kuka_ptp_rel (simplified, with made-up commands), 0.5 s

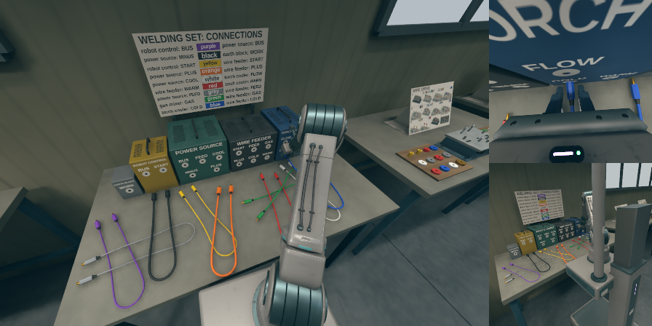R joints 31 44 -2 89 40 28 -67, 656 -303 59, 50 2 -87, 4 -100 0, 29. Torso joints 513. Base. Camera 4 126 681, 71 -21 -67, -29 -96 0

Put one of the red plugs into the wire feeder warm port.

PTP_REL {A1 0.11, A2 -4.11, A3 -0.01, A4 4.32, A5 -0.09, A6 -0.30, A7 0.25}
SET_base({forward -0.3, left 0.0, turn_left -0.01})
